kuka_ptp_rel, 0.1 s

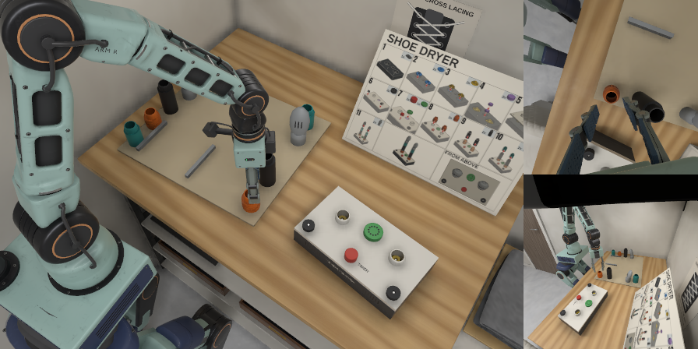R joints 14 15 -16 123 6 42 25, 367 -183 904, 0 -1 -100, 85 52 0, 55. Torso joints 305. Base. Camera -115 -528 1746, 49 33 -81, 52 -86 -4

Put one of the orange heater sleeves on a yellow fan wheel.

PTP_REL {A1 -0.20, A2 0.37, A3 0.17, A4 0.44, A5 0.16, A6 -0.81, A7 0.20}
